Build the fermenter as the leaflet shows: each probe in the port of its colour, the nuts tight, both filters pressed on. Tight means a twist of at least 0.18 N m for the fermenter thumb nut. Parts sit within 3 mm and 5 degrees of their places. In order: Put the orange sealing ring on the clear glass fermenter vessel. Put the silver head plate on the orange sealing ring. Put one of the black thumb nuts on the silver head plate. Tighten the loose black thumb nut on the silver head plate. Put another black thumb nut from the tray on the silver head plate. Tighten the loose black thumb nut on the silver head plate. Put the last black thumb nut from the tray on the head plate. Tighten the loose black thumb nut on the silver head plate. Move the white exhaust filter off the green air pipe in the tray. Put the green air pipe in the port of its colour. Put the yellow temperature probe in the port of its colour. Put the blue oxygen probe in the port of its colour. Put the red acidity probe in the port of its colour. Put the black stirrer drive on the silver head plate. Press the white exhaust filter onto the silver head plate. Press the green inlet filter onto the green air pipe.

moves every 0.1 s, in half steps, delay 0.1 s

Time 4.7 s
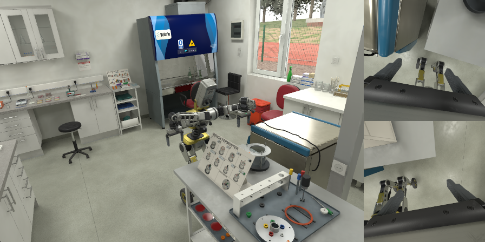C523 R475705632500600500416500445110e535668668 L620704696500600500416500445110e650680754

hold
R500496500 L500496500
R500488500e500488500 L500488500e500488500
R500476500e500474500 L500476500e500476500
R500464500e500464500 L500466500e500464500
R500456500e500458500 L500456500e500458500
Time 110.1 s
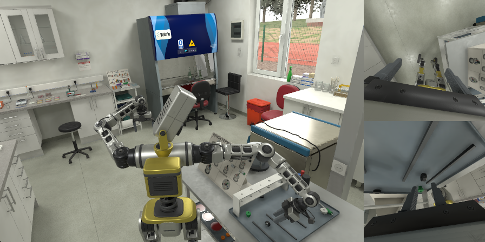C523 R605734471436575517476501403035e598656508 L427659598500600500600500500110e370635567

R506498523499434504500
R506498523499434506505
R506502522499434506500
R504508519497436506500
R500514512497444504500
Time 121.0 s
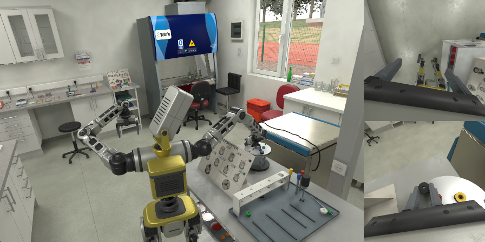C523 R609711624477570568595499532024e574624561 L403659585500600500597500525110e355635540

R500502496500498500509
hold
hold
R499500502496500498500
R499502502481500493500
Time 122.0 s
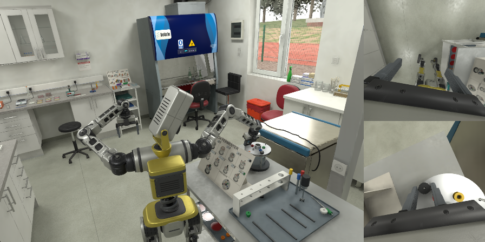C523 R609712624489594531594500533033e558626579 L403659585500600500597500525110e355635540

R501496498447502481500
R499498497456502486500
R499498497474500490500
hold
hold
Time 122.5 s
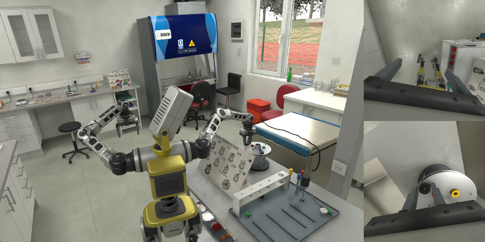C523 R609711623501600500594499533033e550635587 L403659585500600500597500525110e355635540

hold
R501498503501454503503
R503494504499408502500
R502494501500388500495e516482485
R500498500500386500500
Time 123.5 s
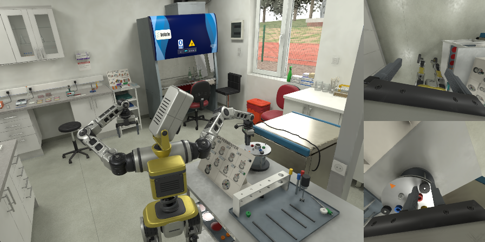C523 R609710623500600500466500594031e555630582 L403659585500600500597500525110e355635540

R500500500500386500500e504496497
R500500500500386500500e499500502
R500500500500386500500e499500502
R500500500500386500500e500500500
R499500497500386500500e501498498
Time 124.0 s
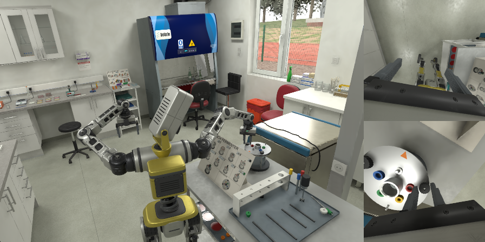C523 R609710623500600500402500518031e555630582 L403659585500600500597500525110e355635540

R498500499500384500500e500500500
R500500500500384500500e499502502
R502500501500386500500e502500501
R502500501500386500500e502500501
R500500500500386500500e503500499
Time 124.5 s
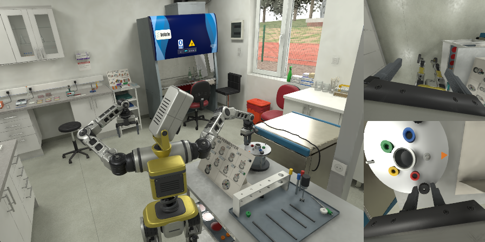C523 R609710623500600500435500424031e556629582 L403659585500600500597500525110e355635540

R500502500500386500500e502502501
R500504500500386500500
R501506498500392500500
R500504500500432500500
R500502500500474500491
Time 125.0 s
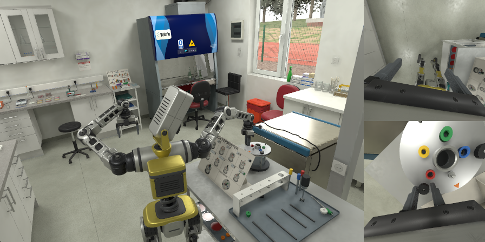C523 R609711623500600500521500402031e557629580 L403659585500600500597500525110e355635540

hold
hold
hold
R499500497497510501500
R499500497497548501497
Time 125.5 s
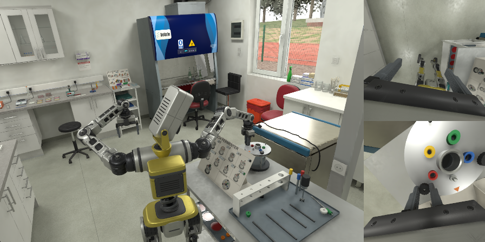C523 R609711624500600500521500402025e557629581 L403659585500600500597500525110e355635540

R501500498500592500500
R501502498500614500497
R501502498500618500497
R501502498498616499500
R501502498498616499500
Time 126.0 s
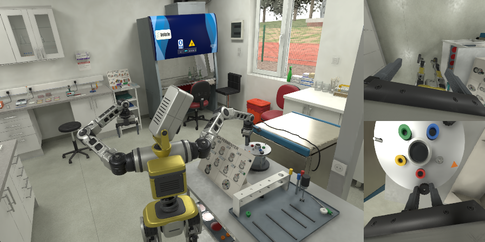C523 R609711623500600500432500427025e553632584 L403659585500600500597500525110e355635540

R501500498500618500500
R501500498500618500500
R501500498500616500500
R501500498500616500500
R501500498500618500500
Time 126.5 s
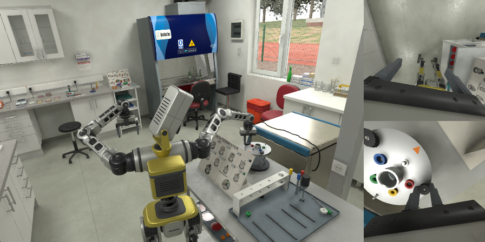C523 R609711623500600500403500524025e550636587 L403659585500600500597500525110e355635540

R503500499498618499500
R503500499498616499500
R503500499500616500500
R503500499500618500500e496508505
R503500499498618499500e496508503
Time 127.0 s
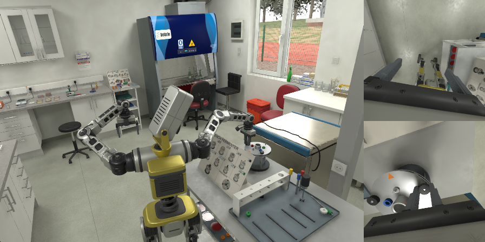C523 R609711623499600500475499597025e548639589 L403659585500600500597500525110e355635540

R504500497498618499500
R504502497500618500500
R504502497500616500500
R504502497498616499500
R502502496498618499500
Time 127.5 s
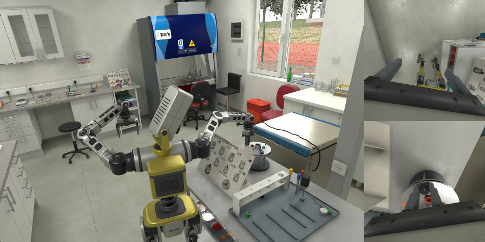C523 R609711624500600501573500569025e547642590 L403659585500600500597500525110e355635540

R502502496498610499500
R502502496498570499500
hold
R502502496500504500500
hold
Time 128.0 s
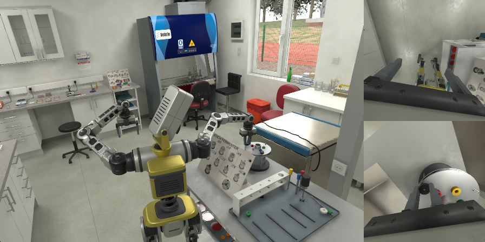C523 R609711624500600501597500523025e546644591 L403659585500600500597500525110e355635540

hold
R502502496498500499507
hold
hold
hold
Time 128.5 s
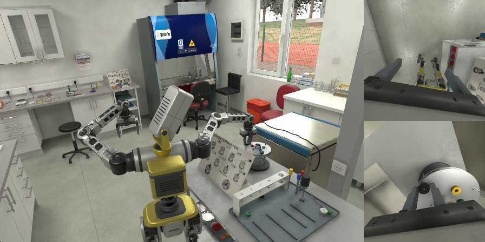C523 R609711623500600500598500522032e546644591 L403659585500600500597500525110e355635540

R499498502500492500500
R499494502500452500500
R500490500500408500500
R500492500500386500500
R500498500500384500500e510482494
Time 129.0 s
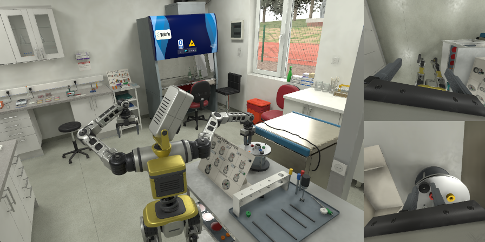C523 R609710623500600500571500570032e546642591 L403659585500600500597500525110e355635540

R500500500500384500500
R500500500500382500500
R499500502500382500500
R500500500500382500500
R500500500500384500500
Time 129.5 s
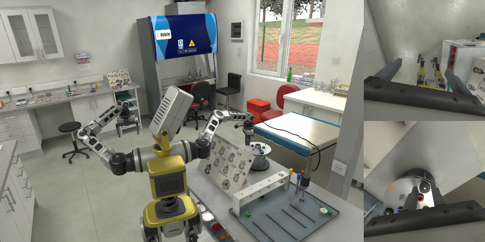C523 R609710623500600500473500596032e548638589 L403659585500600500597500525110e355635540

R500500500500384500500
R500500500500384500500
R500498500500382500500
R500500500500382500500
R500500500500384500500e512482488
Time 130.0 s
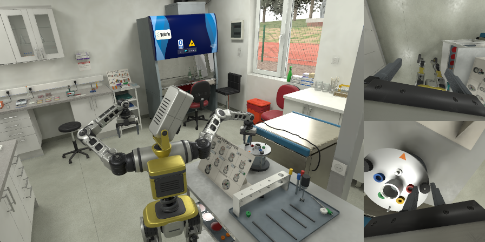C523 R609710623500600500402500522032e550635587 L403659585500600500597500525110e355635540

R500500500500384500500
R500500500500382500500
R500500500500382500500
R500500500500384500500
R498500499500384500500
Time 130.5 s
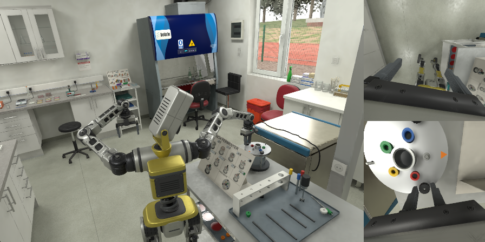C523 R609710623500600500434500425032e553632584 L403659585500600500597500525110e355635540

R498500499500384500500
R500504500500384500500
R502508501500390500500
R502506501500430500500
R500502500500474500491
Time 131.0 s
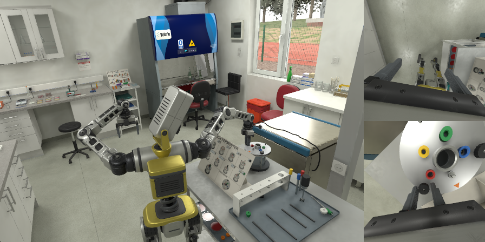C523 R609711623500600500521500402032e557630581 L403659585500600500597500525110e355635540

hold
hold
hold
R499498497499508502497
R499498497499548502500
R499498497500592500500
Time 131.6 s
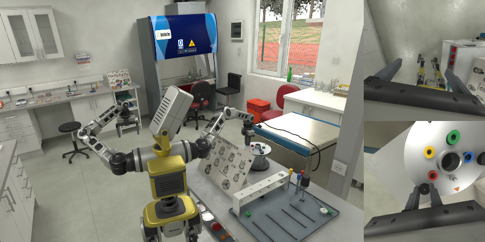C523 R609711624500600500518500402025e556630581 L403659585500600500597500525110e355635540

R499498497498614499500
R499498497498618499500
R499498497500620500500e489510510
R500500500500618500500e491510509
R500500500500616500500
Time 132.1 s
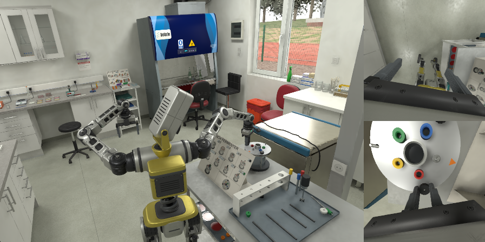C523 R609711623500600500424500434025e553633585 L403660585500600500597500525110e355635540

R501500498500616500500
R501500498500618500500
R503500499500618500500
R503500499500618500500
R503500499498618499500
